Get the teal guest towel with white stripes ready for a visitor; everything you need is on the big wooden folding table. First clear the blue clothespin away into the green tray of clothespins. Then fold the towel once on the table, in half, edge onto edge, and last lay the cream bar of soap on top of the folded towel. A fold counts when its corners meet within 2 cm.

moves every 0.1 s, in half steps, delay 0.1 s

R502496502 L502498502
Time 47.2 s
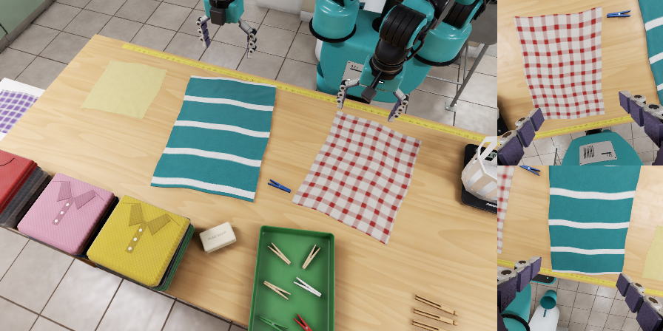C560 R484653428500600500407500536116e561571501 L572666384500600500407500536116e640574461

L493504497498508502500
L480514489496520503500
L462528476493536505500
L444544464489554508494
L430552456487566510500
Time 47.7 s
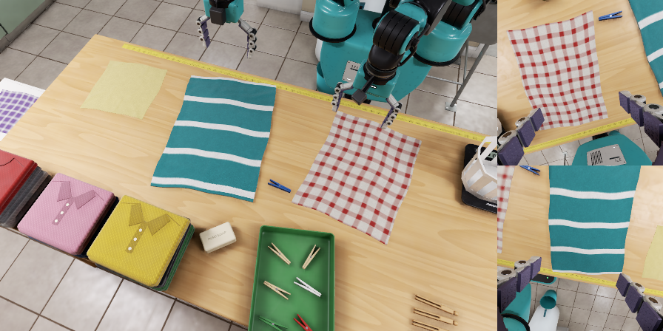C560 R484653428500600500407500536116e561571500 L565671381497600497415499553110e636576457

L424556455486574512475
L424558455488576514500
L422560453489576518460
L422560453491576520500
L424560453493576519472
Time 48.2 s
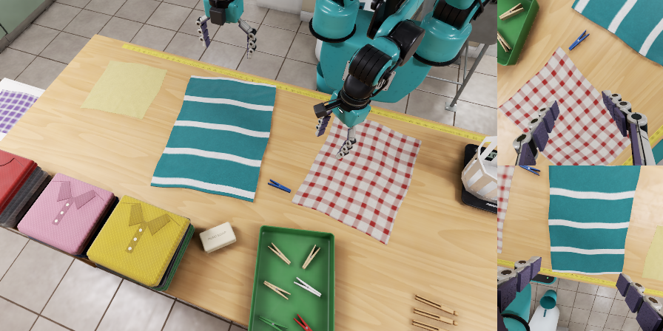C560 R484653428500600500407500536116e561571501 L549683371485599493453499588063e627581449

L426564455493574519500
L424572455495570519500
L424578457497564517500
L427582459498556514500
L438574463500544512500
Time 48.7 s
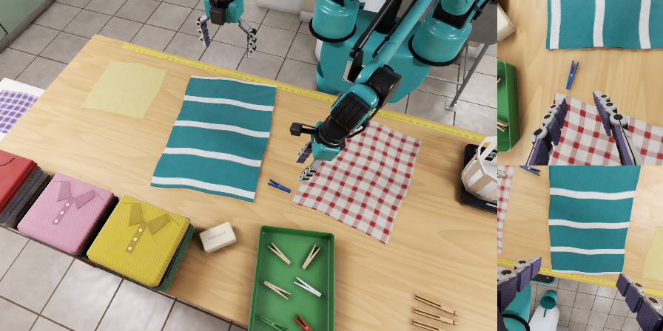C560 R484653428500600500407500536116e561571501 L532699361471596502505499600046e616595434

L453560471500532510500
L473536482499520506500
L489516494
hold
L502498502500500502500
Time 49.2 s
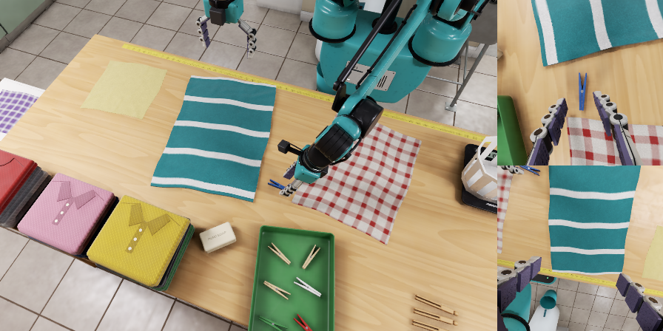C560 R484653428500600500407500536116e561571501 L523710356467594508525500597046e608610425

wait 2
L502496500500500500500
hold
L502496502
L501500504
L501504504
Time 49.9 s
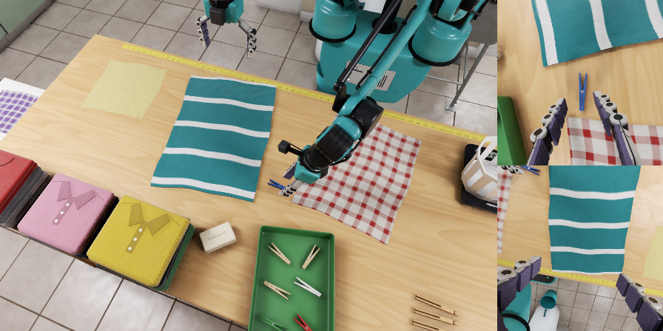C560 R484653428500600500407500536116e561571501 L523710356467594508525500597046e608610424

L499506506500498500500
L499508506
L499508506
L499508504
L501508504
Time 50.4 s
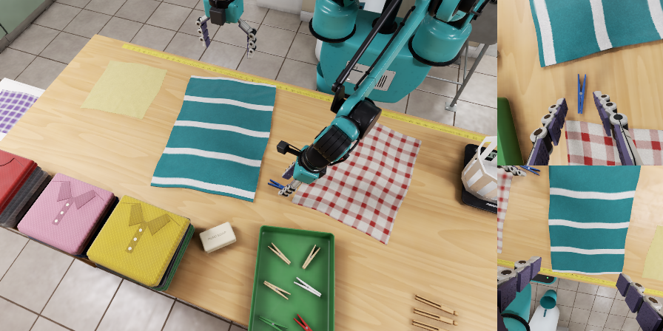C560 R484653428500600500407500536116e561571501 L523712357467594508524500597046e608611424

L500508502
L502508502
L502510502
L502510502
L502510502
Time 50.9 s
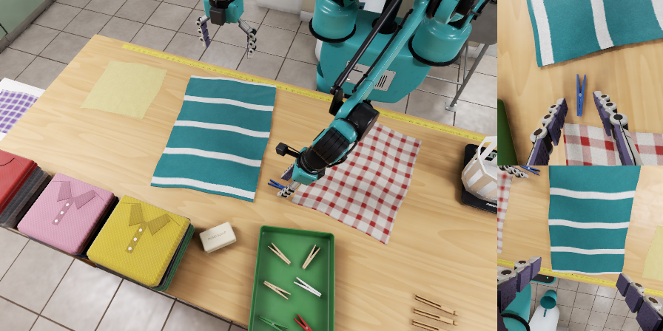C560 R484653428500600500407500536116e561571501 L522715357467594508524500597046e607612424

L502510502
L502510502
L502496502
hold
hold
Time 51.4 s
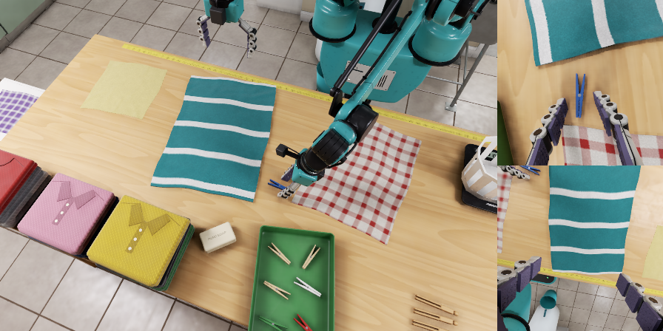C560 R484652429500600500407500536116e561571501 L522716358467594508524500597046e607613424

hold
hold
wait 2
L502494500500500500460
L502494500500500500460
L502496502500500500460
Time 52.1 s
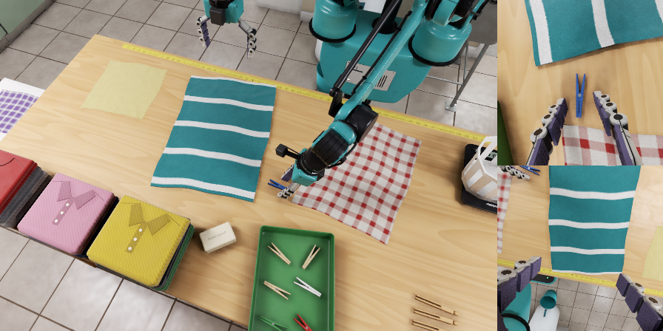C560 R484653428500600500407500536116e561571501 L522716357467594508524500597037e607613424

L504496501500500500474
hold
hold
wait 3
L502488502
L502476502
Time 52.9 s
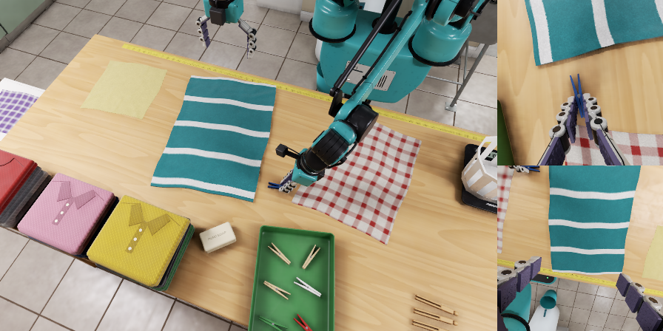C560 R484653428500600500407500536116e561571501 L523716357467594508524500597010e607612424

L502456502
L502438502
L502426502
L502424502
L502434502
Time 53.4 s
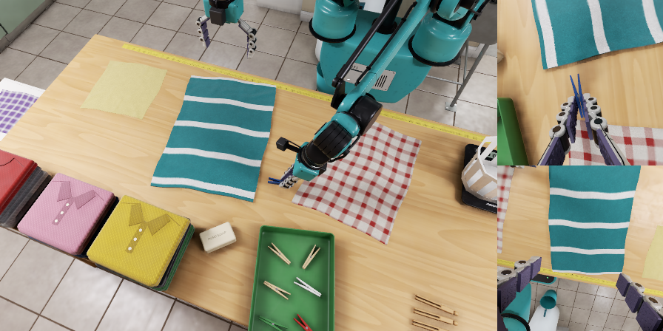C560 R484653428500600500407500536116e561571501 L523705357467594508524500597011e609607427

L502450502
L502470502
hold
hold
hold
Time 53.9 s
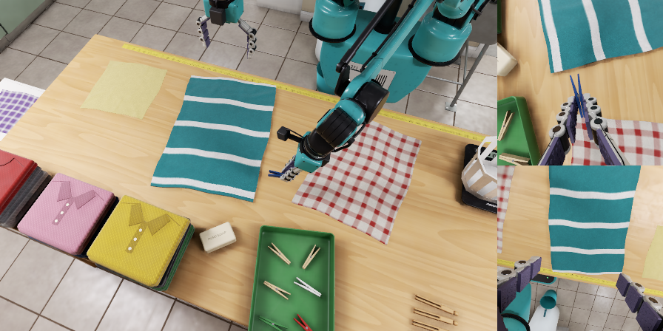C560 R484653428500600500407500536116e561571501 L523697358467594508524500597010e610604428

hold
hold
L504494501
L504492501
hold
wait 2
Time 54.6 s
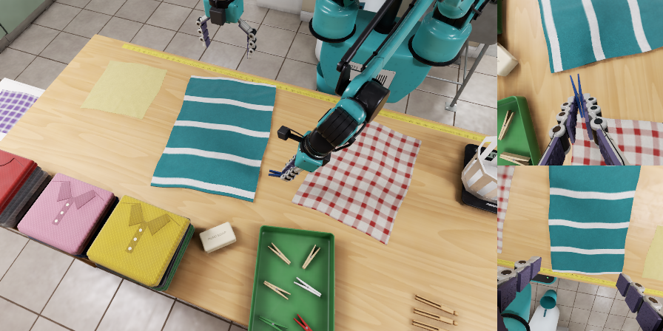C560 R484653428500600500407500536116e561571501 L523697358467594508524500597010e611604428

L505496491500488502500
L505496481500476502500
L507496467500458500500
L507496454498446500500
L508498448498436500500
L508496446498430500500
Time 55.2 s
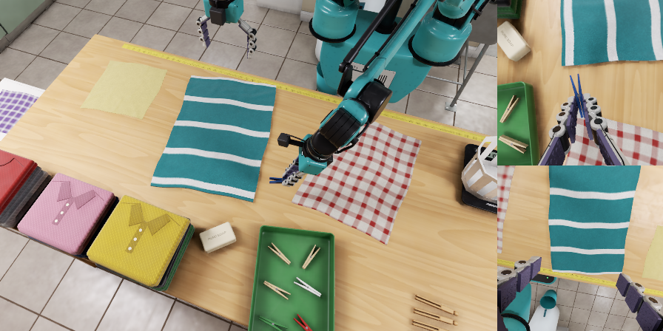C560 R484653428500600500407500536116e561571501 L523697352466594501503499600010e611604428

L509496444500428500500
L509496442500428500500
L511496442498428500500
L509496442498428500500
L510498446498426500500
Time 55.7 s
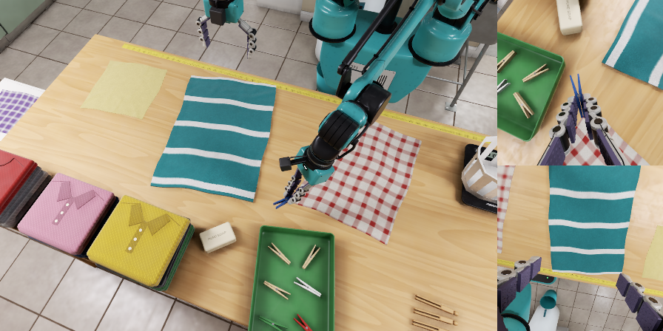C560 R484653428500600500407500536116e561571501 L525697338471594482446500584010e610606426

L510498446498426500500
L511502442498428500500
L510504436498428500500
L512508431500428500500
L512514431498430500500
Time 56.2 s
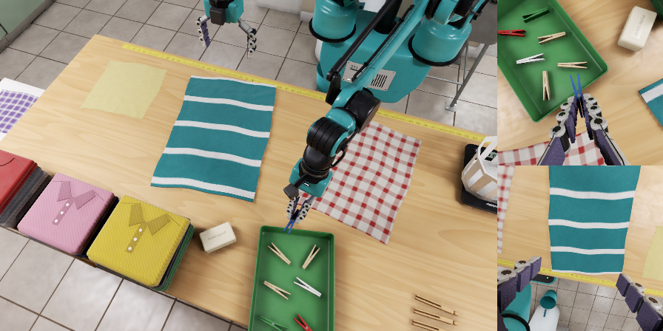C560 R484653428500600500407500536116e561571501 L527698326484594470412500548010e606614423

L511530442498444500500
L510548458498462500500
L506558477
L505560491498492500500
L504552499
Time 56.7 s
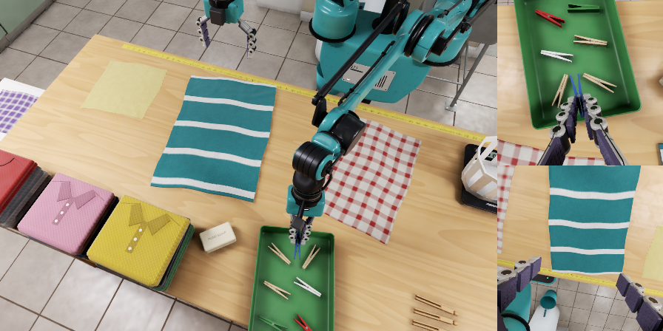C560 R484653428500600500407500536116e561571501 L528707314496594466401500511010e601635416

L505540503500500500510
L503522504
hold
hold
hold
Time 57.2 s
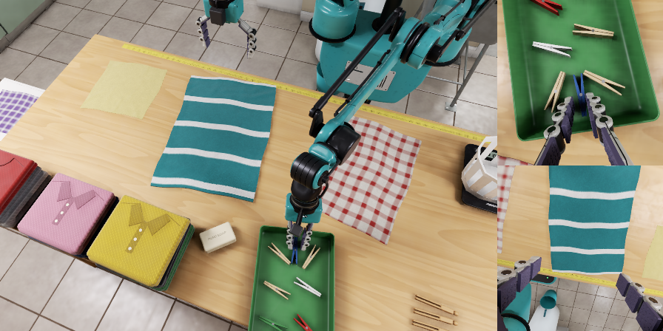C560 R484653428500600500407500536116e561571501 L528714314497594466401500511021e600638416

hold
R494510511500510500500 L504478501
R485526523500520500500 L505456503
R470550539500536500500 L507426509
R460570553500548500500 L510408523500502500500
R449584565500560500500 L506412552502512500500
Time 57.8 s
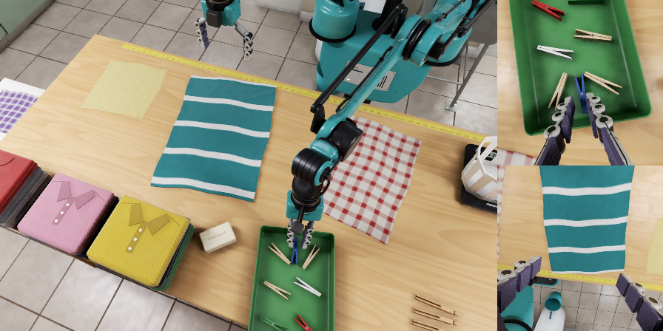C560 R480659433500600500413500549116e559572500 L529706315497594466401500511021e601631417

R444592569500566502473 L501430585506524499500
R442594572500570502500 L496456614508534499500
R442594572502572502460 L492476631508538499504
R442592570502572500460 L490490641509546495500
R442588570502572500460 L489496648509556491507
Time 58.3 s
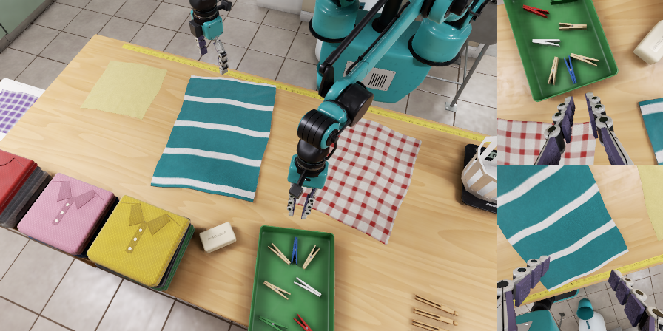C560 R467680448500600500449500586072e548575497 L528695336491595471405500531021e606606430

R440582572500572500477 L489498651508560489500
R439574576500570502500 L488498656508560489503
R439562576500564502500 L488498656510558488500
R441552574502556502500 L488496656510558488503
R451540560502544502500 L488498654510558488500
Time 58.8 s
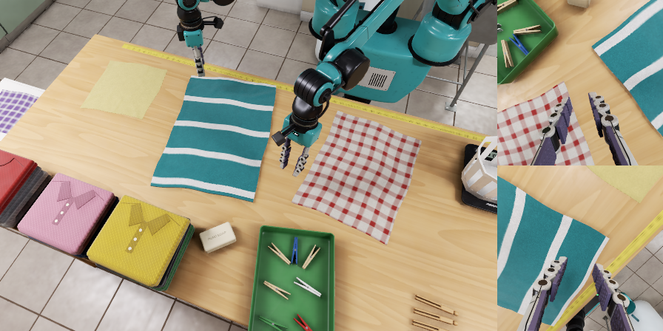C560 R454697462500600499495501600045e536580497 L525695366488597480425504566031e609595441

R463526546502532500500 L488498656508558489503
R482512527500520500500 L488498656508558489500
R494502513 L488496656508558489503
R501498504500502502500 L490496655508558487500
L490498655508558489504
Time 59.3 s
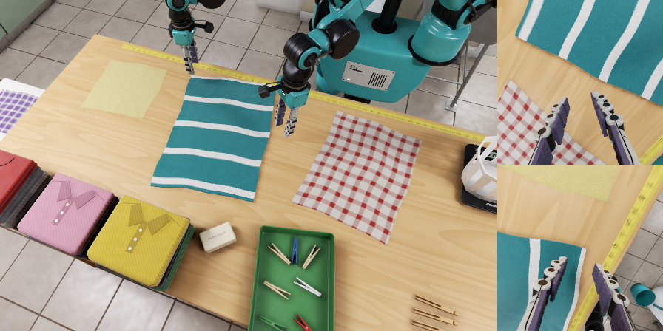C560 R447703471501600499518500598045e528584498 L522695403491599491464505593040e611587456

R502496500 L488502656508558489500
L488506654508558489500
L488512646508550489500
L489518635507540491500
L491524623505528493500
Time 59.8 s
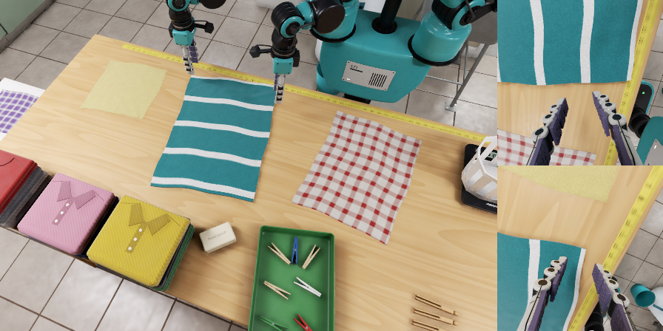C560 R446703471500600500518500598045e528584498 L519697436497600498506502600044e609586466

L491528613503520495500
L494526590502512498500
L496522565502508500500
L500512536
hold
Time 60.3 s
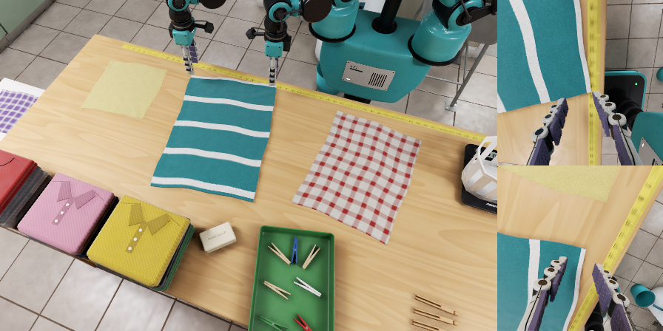C560 R446703471500600500518500598045e529584498 L517702456500600500518500598044e605587471

L503498504500500500500
hold
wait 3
R504494501
R504492501
hold
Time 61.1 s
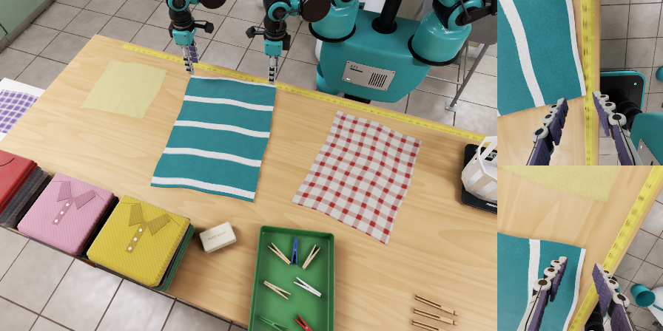C560 R446703471500600500518500598045e529584498 L517703458500600500518500598044e605587472

hold
hold
R502516502 L503516504
R501534504 L503536506
R501548504 L503550508
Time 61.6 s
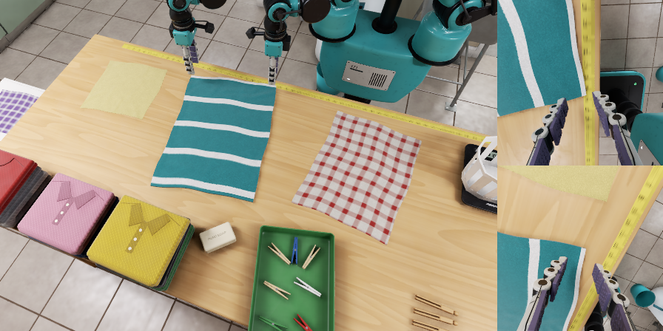C560 R447706471500600500518500598045e527584497 L517706458500600500518500598044e603588472

R498550502 L503550508
R500544502 L505544505
R502534502 L505534503
R504518501 L504520501
hold
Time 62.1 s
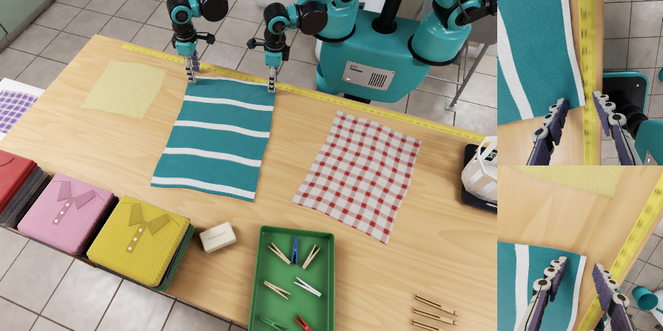C560 R446715472500600500518500598045e522588496 L517715459500600500518500598044e599592471

hold
hold
R502498500
R502500500 L502500502
R502502502
hold
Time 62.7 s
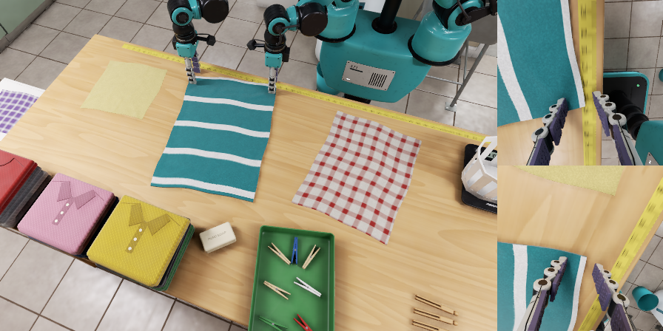C560 R446716472500600500518500598045e521589495 L517716459500600500518500598044e598592471

R502502502 L502500502
hold
R502500498500500500491 L502500498500500500492
R501500494 L501500494
R500500490502498500483 L500500490502500500483
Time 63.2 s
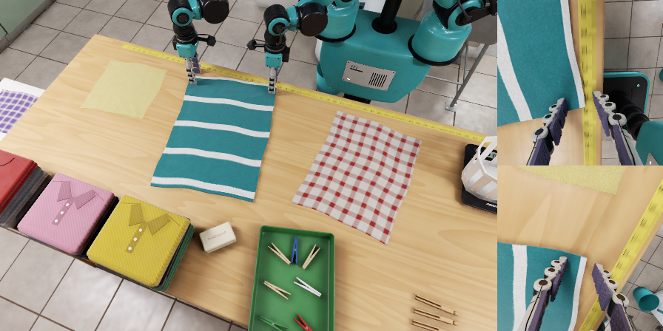C560 R446716471500600499518501598036e521589495 L517716458500600500519500598044e598593471

R498500490 L500500488
R498500490502500500490 L500500490502500500487
R498500490 L498500490500500500500
R500500490500500500491 L498500490500500500491
R500500488 L498500488
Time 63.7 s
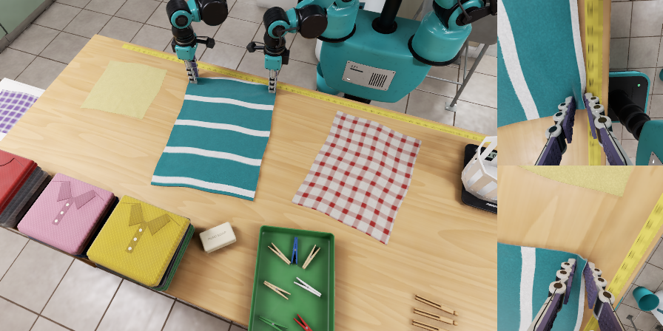C560 R446716469500600500518500598010e521590494 L517716456500600500519500598010e598593470

R500500488500500500495 L500500488500500500495
R500500486500500500495 L500500486500500500495
R500500488 L500500490
L501500494
hold
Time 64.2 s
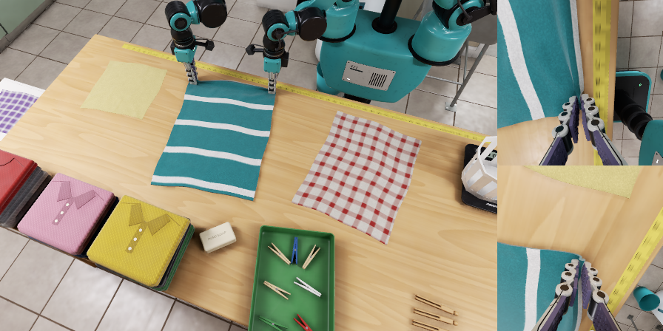C560 R445717466500600500518500598006e520590493 L516717453500600500519500598005e598594469

L502500500500500500490
hold
hold
R498484490 L500484488
R497466478500500502500 L498466476
R496442462 L496444460498500502500
